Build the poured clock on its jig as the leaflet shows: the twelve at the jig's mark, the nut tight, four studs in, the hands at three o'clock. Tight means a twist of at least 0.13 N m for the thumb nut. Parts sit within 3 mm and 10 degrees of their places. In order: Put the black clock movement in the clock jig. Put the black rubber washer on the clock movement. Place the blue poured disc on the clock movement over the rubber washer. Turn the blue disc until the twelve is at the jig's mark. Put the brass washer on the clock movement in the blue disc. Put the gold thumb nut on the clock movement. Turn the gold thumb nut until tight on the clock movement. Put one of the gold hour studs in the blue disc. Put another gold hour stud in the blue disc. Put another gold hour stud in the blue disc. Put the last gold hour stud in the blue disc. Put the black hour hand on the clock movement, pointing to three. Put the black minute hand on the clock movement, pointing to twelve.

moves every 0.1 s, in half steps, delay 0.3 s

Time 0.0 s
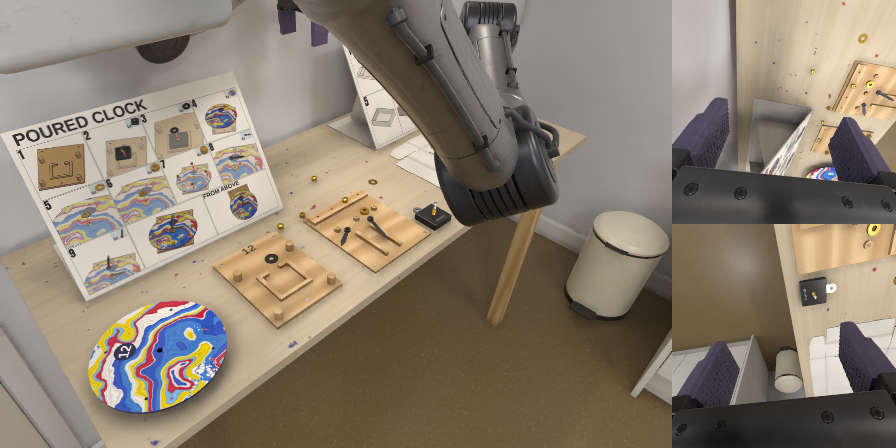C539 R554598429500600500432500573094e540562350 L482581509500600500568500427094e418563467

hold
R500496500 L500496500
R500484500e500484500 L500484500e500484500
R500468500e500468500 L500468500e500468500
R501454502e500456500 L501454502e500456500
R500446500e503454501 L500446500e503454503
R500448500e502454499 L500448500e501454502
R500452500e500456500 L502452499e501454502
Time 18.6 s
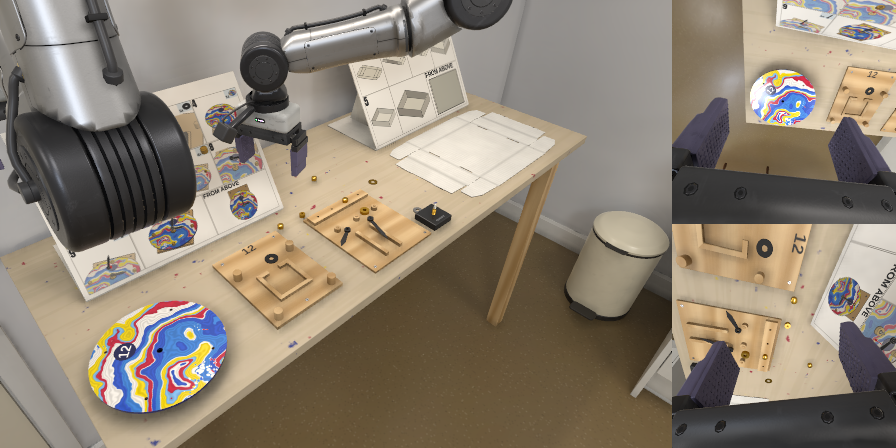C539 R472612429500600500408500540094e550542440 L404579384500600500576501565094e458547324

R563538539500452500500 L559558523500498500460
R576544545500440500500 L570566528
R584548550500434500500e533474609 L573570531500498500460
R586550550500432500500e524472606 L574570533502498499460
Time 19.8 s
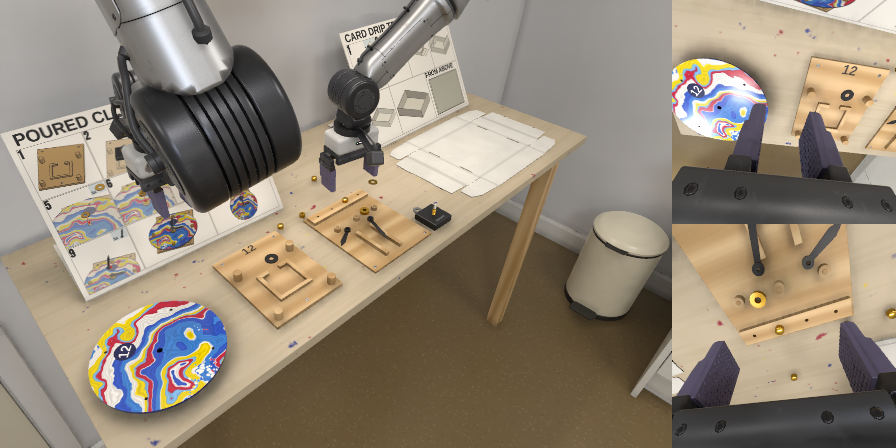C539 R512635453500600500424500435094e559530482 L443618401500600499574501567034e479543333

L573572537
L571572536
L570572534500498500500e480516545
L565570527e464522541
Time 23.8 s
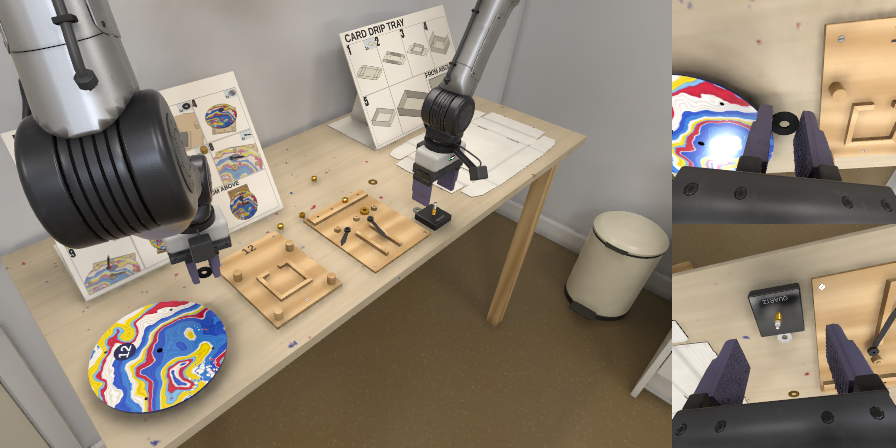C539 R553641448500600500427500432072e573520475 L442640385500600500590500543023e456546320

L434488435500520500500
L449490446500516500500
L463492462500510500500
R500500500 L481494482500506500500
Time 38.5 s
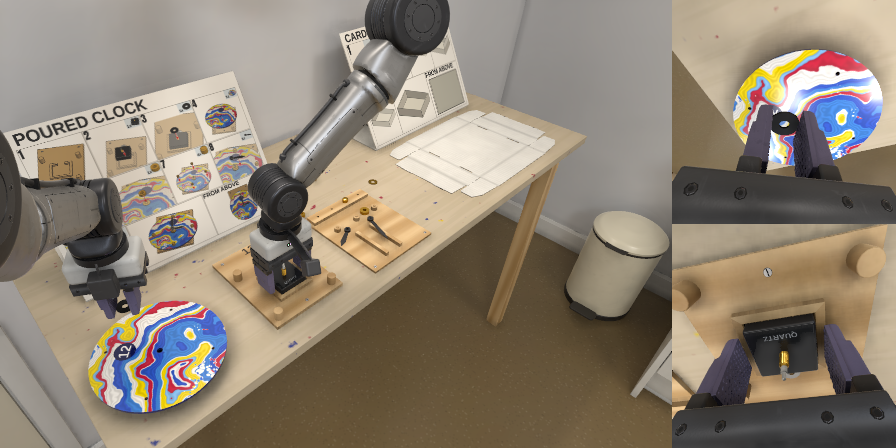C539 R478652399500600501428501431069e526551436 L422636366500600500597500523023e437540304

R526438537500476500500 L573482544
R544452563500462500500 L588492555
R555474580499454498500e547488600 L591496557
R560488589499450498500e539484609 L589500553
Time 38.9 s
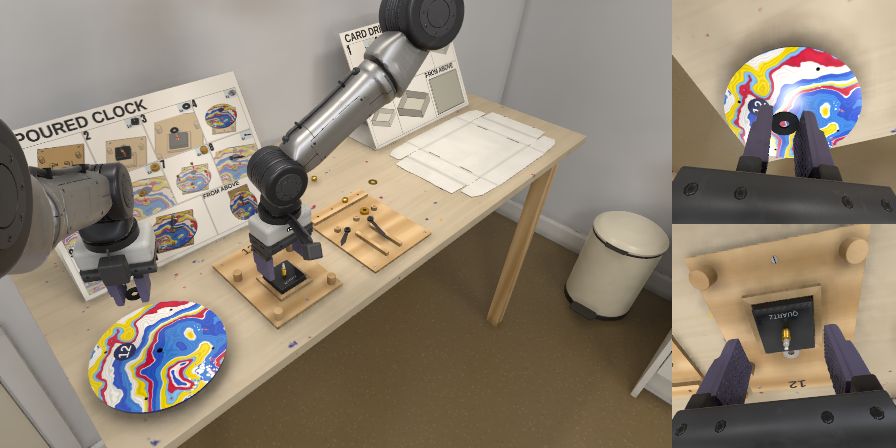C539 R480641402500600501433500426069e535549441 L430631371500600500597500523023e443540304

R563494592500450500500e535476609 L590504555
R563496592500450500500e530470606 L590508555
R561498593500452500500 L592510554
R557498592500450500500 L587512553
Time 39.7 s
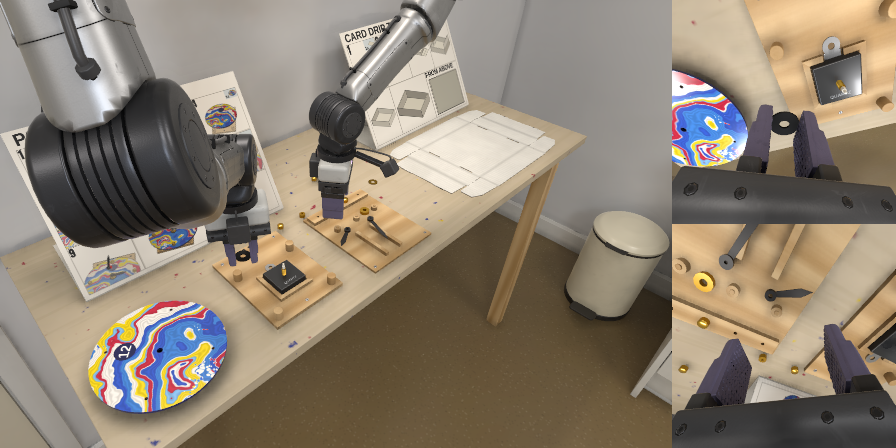C539 R504637438500600500496500400069e548538482 L467633394500600500597500523023e467545324

R527498545500476500500 L518532508
R512500521500488500500 L501524497
R505500509500496500500 L499512496
L499504498
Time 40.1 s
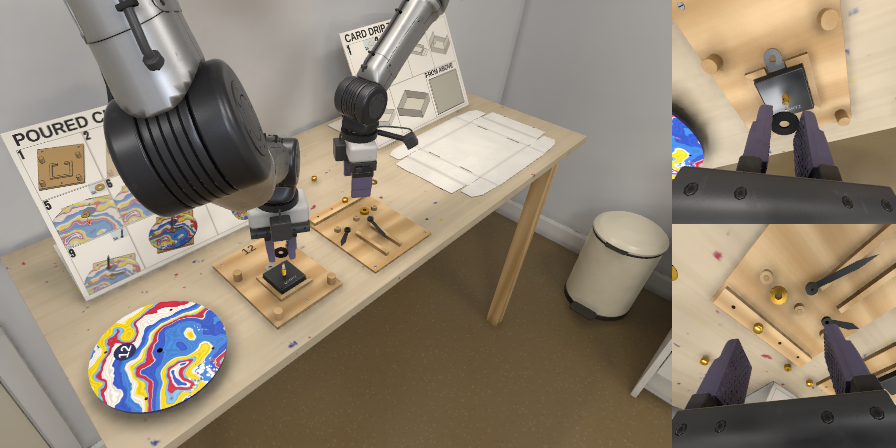C539 R513636452500600500521500402069e550531494 L477639400500600500597500523023e471546333

R500500500
hold
hold
hold
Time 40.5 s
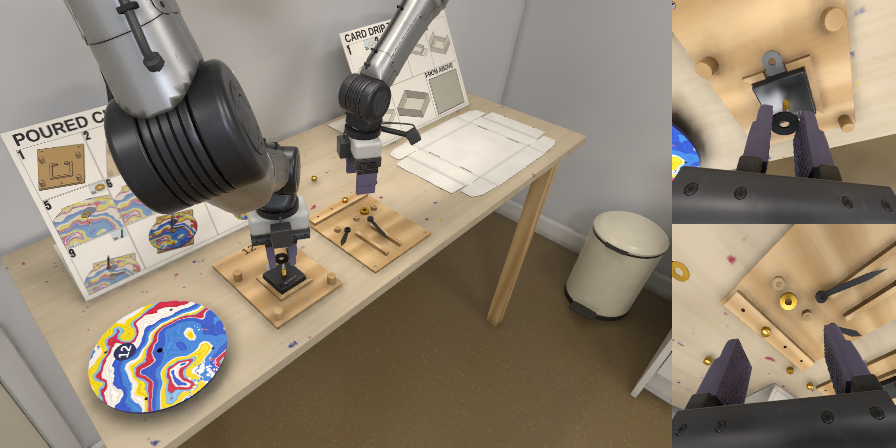C539 R513636453500600500523500403069e550530495 L477641399500600500597500523023e471546333

L502504499
L503508497
L503512497
L501512497
L500512500
L500510500
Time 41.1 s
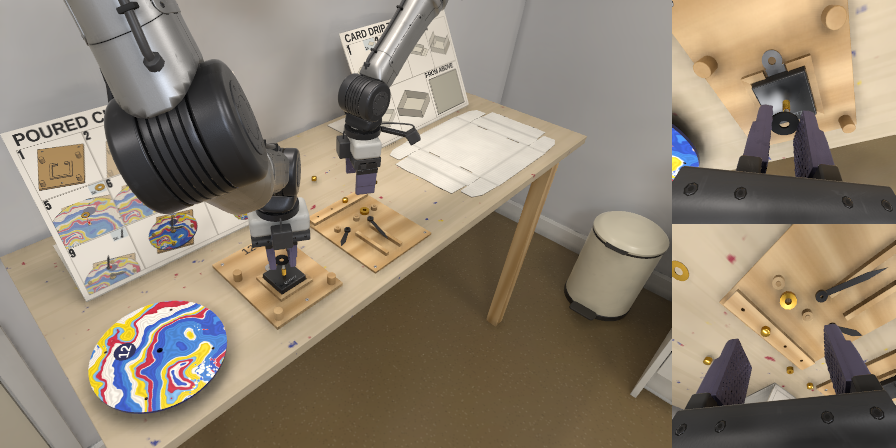C539 R513636453500600500523500403069e550530495 L478643398500600500597500523023e471546334

L499512498
L499512498
L500512500
L500512500
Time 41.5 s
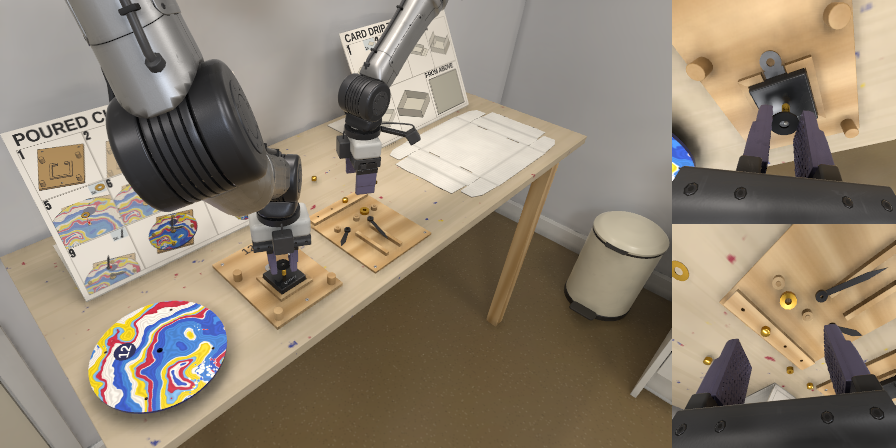C539 R513636453500600500523500403069e550530495 L478645398500600500597500523023e470547335

L500510500
L500500500
hold
hold
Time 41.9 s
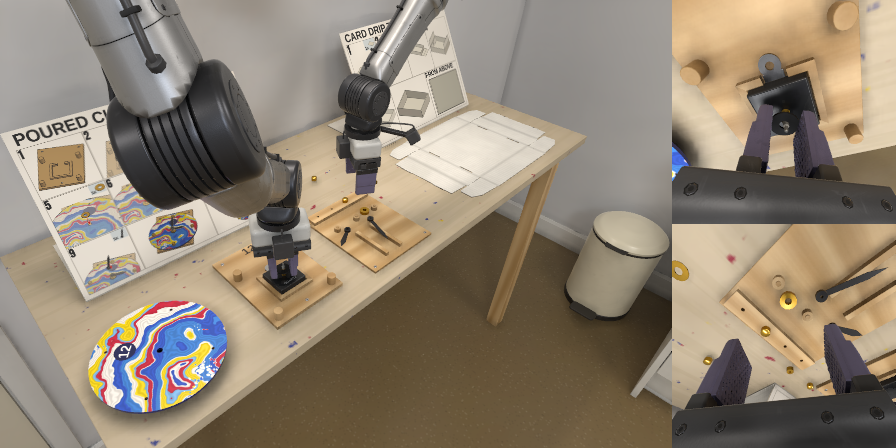C539 R513636453500600500523500403069e550530495 L478647398500600500597500523023e470547336

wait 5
L500502500
L500504500
L501506502
L500500500
hold
hold
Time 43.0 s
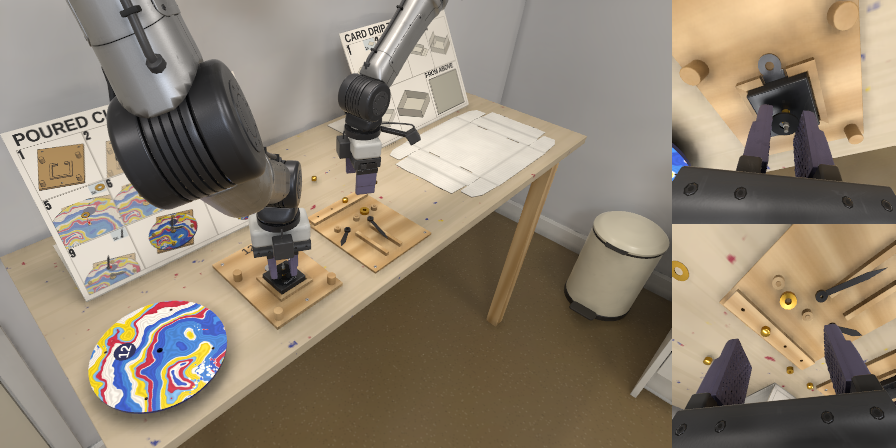C539 R513636453500600500523500403069e550530495 L478647398500600500597500523023e470547337

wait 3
L501500502
L501502502
hold
L500504500
hold
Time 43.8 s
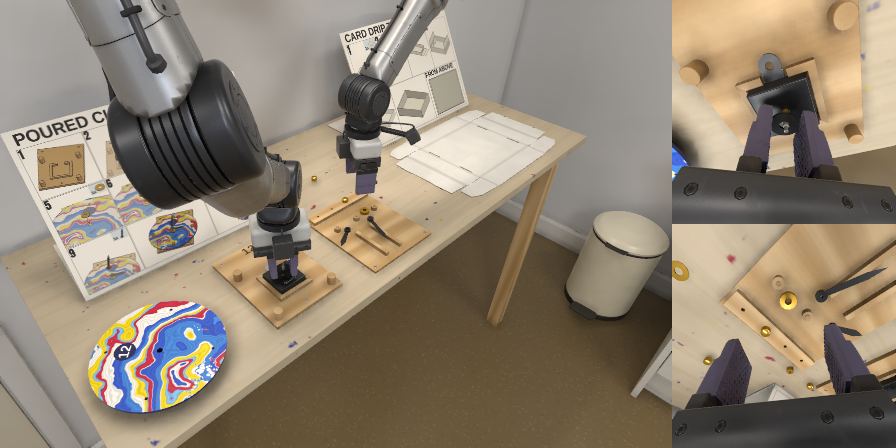C539 R513636453500600500523500403069e550530495 L478647398500600500597500523023e470547337

hold
L500502500
hold
L500504500
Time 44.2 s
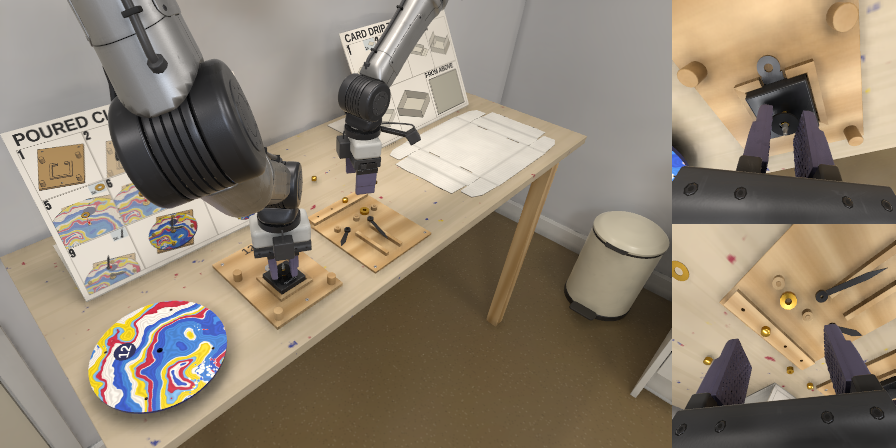C539 R513636453500600500523500403069e550530495 L478647398500600500597500523023e470547337

hold
L500502500
L500502500
L500504500
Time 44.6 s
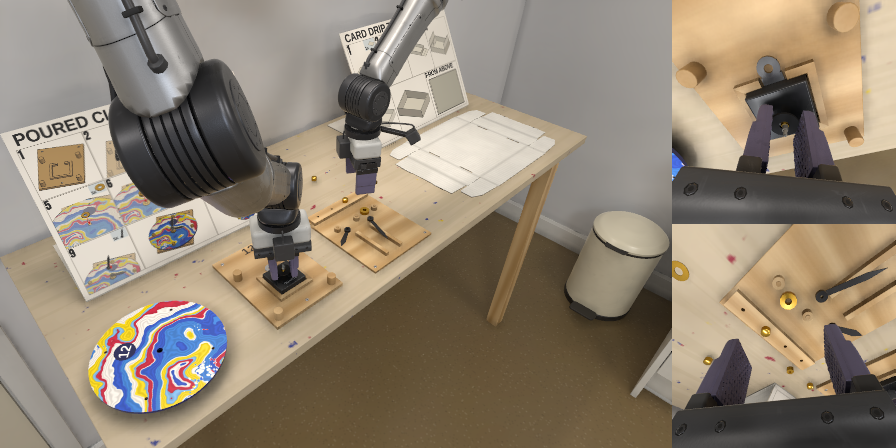C539 R513636453500600500523500403069e550530495 L478648398500600500597500523023e470547337

hold
L500502500
L500502500
L500504500
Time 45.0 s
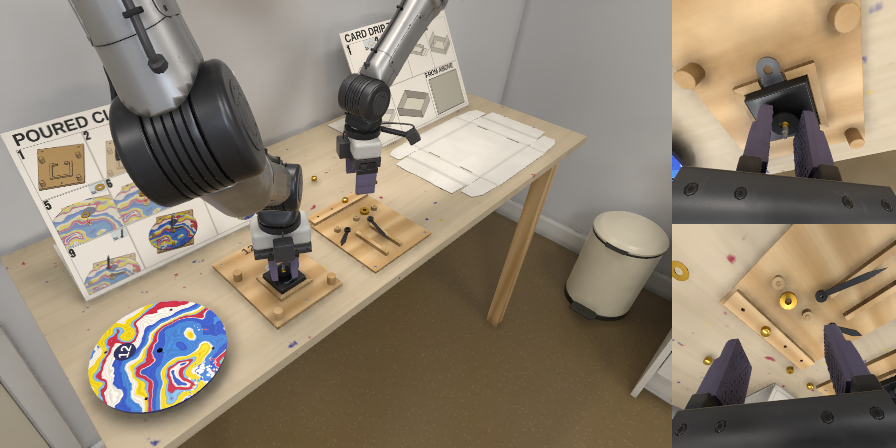C539 R513636453500600500523500403069e550530495 L478648398500600500597500523023e470548338

hold
L498504501
hold
L500504500
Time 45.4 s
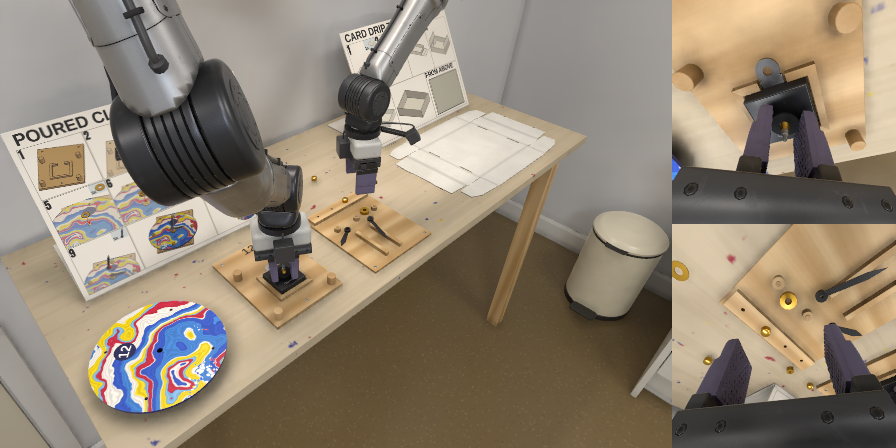C539 R513636453500600500523500403069e550530495 L478649398500600500597500523023e470548338

hold
hold
L500502500
L500504500
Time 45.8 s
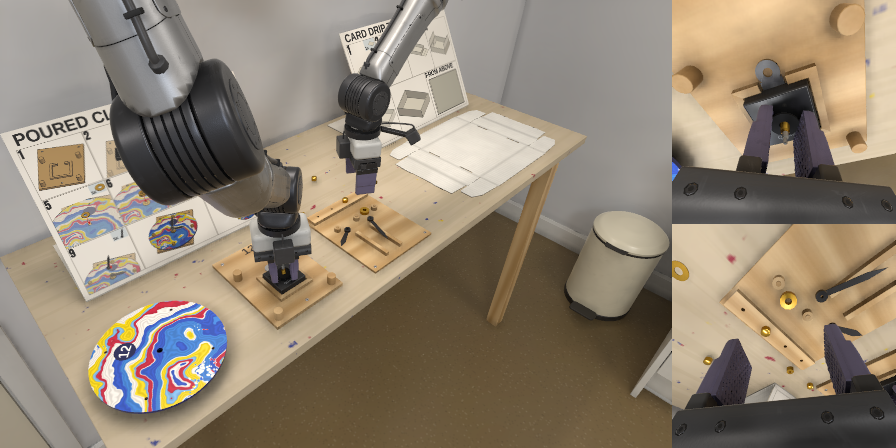C539 R513636453500600500523500403069e550530495 L478650398500600500597500523023e470548339

L500504500
hold
L500502500
hold
hold
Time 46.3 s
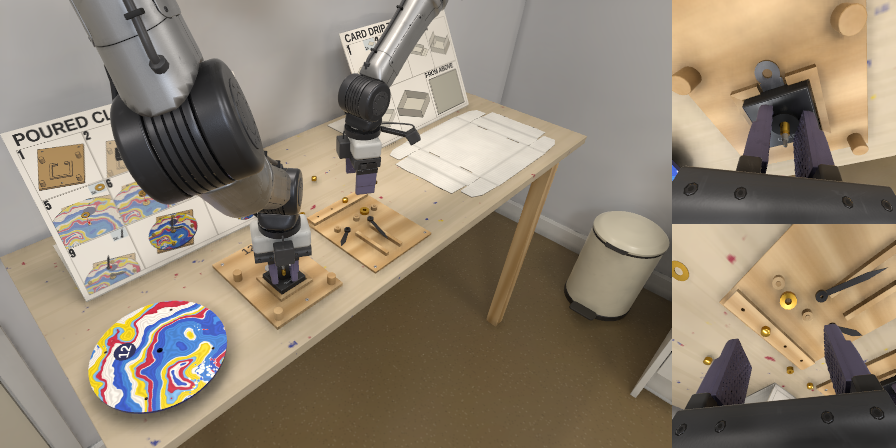C539 R513636453500600500523500403069e550530495 L478650398500600500597500523023e469548339

hold
L500504500
hold
L502502499
L501502497
L499502498
L497502499
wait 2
L498502501
L497502503
L499504503
L501502502
L503502501
hold
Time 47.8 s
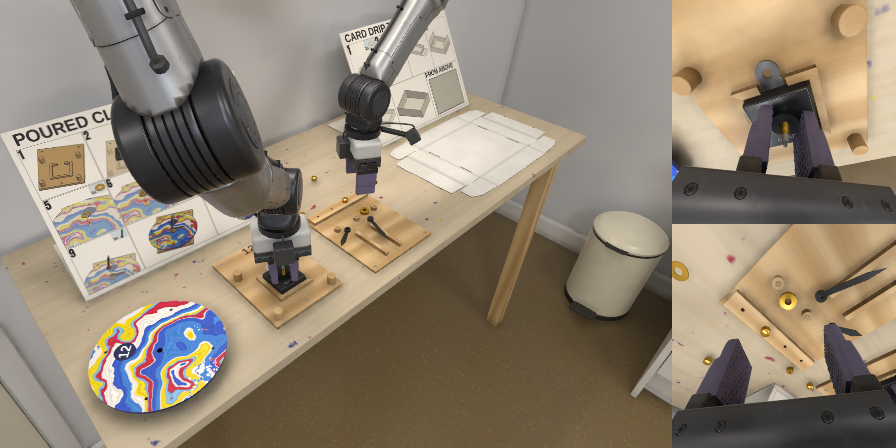C539 R513636453500600500523500403069e550530495 L478650399500600500597500523023e469548339

L504502501
L504502499
L505502496
L502502495
L500502494
L498502494
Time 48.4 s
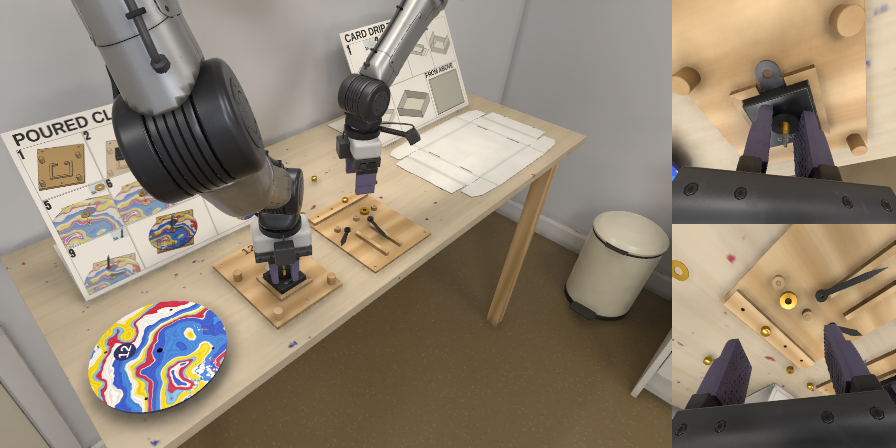C539 R513636453500600500523500403069e550530495 L478650399500600500597500523023e470548339

L495502493
L495504493
hold
L494504496
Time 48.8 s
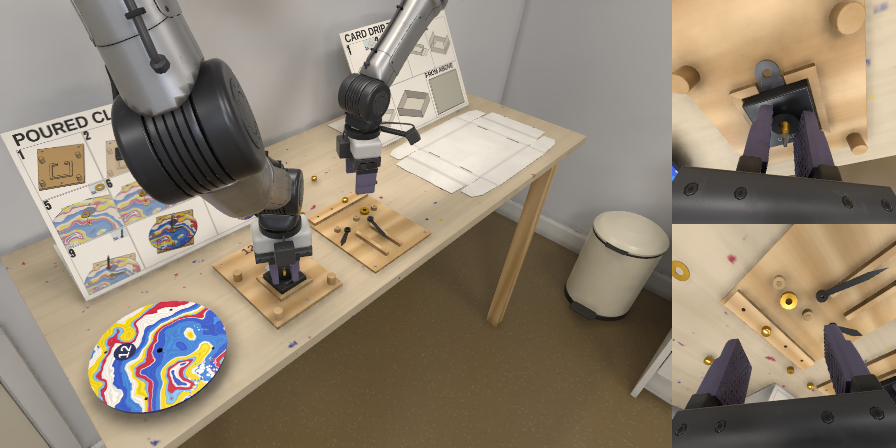C539 R513636453500600500523500403069e550530495 L478650398500600500597500523023e470548339

L490504497
hold
L489502498
hold
L491504499
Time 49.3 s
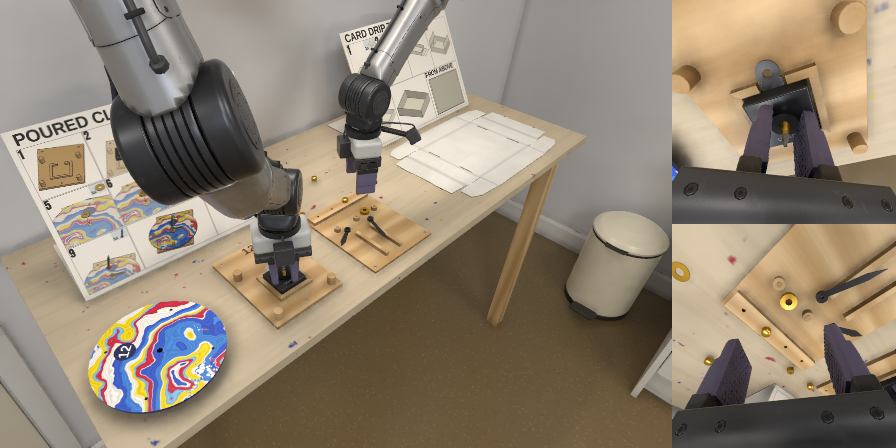C539 R513636453500600500523500403069e550530495 L478650398501600500597499523023e469548339

L495504498
L496504499
L497504499
L499502498
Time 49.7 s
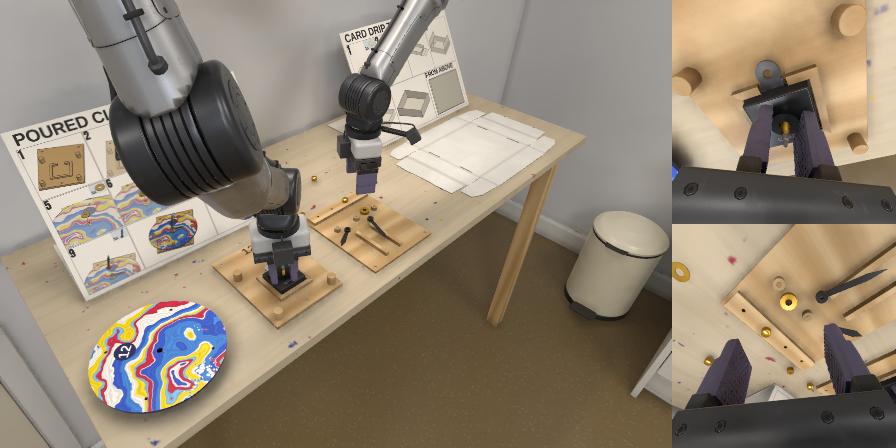C539 R513636453500600500523500403069e550530495 L478650398501600500597499523023e469548339

L500502500
hold
L502504499
L502502499
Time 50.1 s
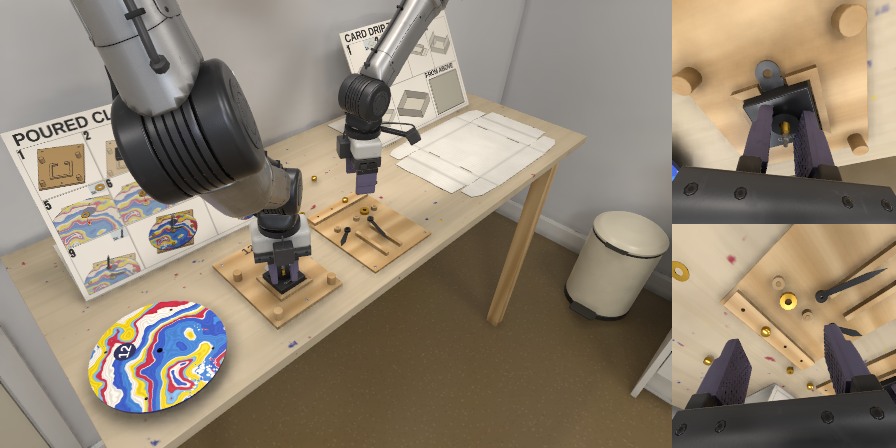C539 R513636453500600500523500403069e550530495 L478650399500600500597500523023e470548339

L501502502
hold
L503502503
L506502504
hold
L506502504
hold
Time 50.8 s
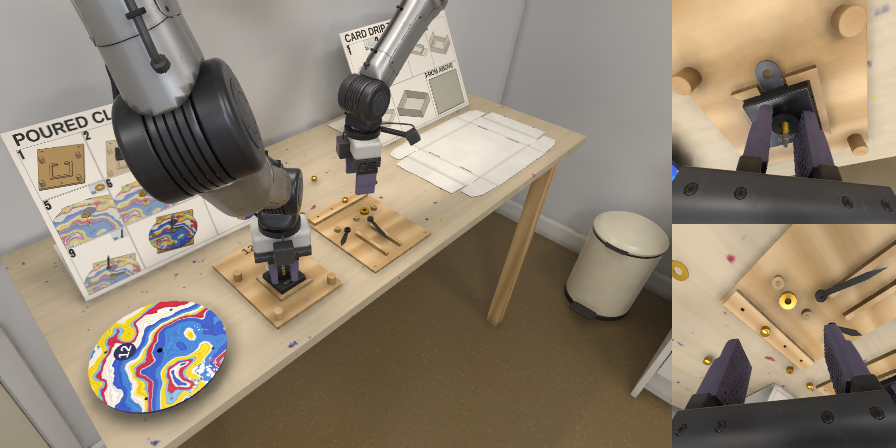C539 R513636453500600500523500403069e550530495 L478650399500600500597500523023e470548340

L510502505
L512502504
L511500502
hold
hold
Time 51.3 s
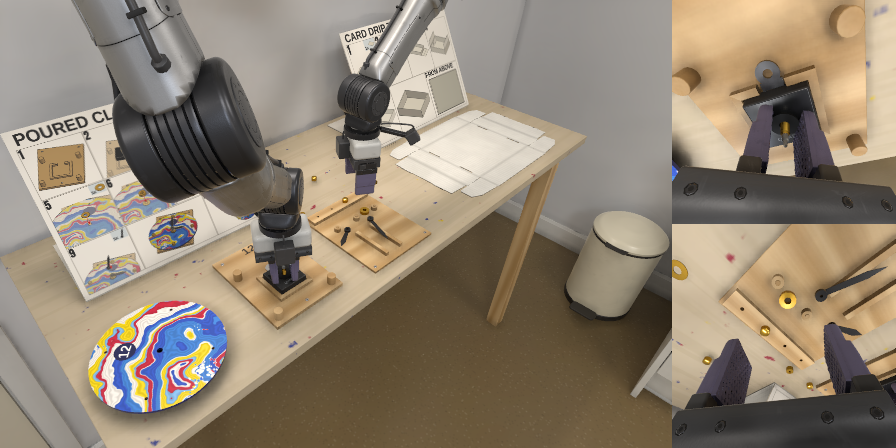C539 R513636453500600500523500403069e550530495 L478650399500600500597500524023e470548340

L507500502
L505496502
L503494501
hold
L501500502
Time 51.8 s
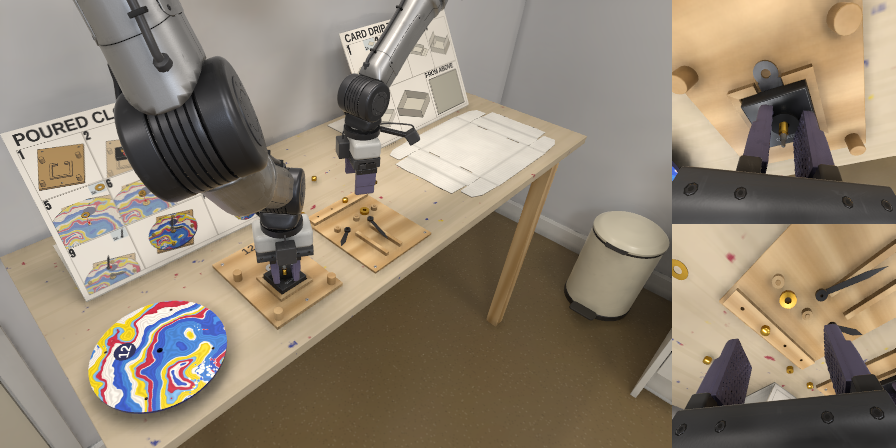C539 R513636453500600500523500403069e550530495 L478650399500600500597500523023e470548340

L500504500
hold
L503502501
L503502501
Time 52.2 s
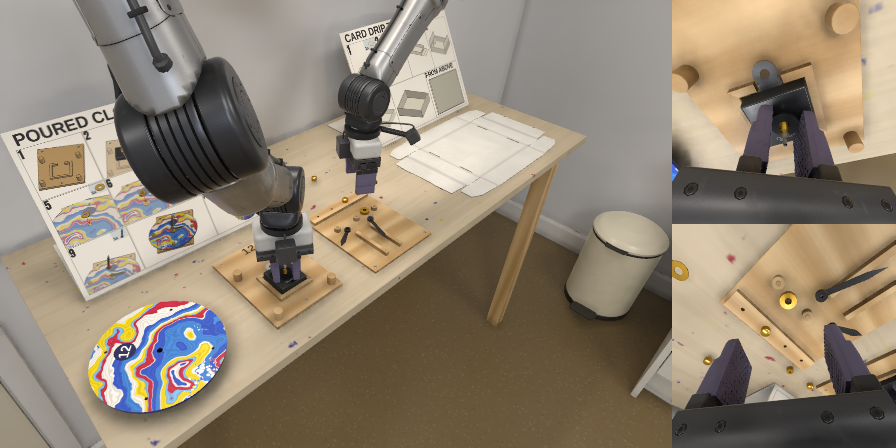C539 R513636453500600500523500403069e550530495 L478650399500600500597500523023e470548339

L503504501
L503502501500500500500
L500502500
hold
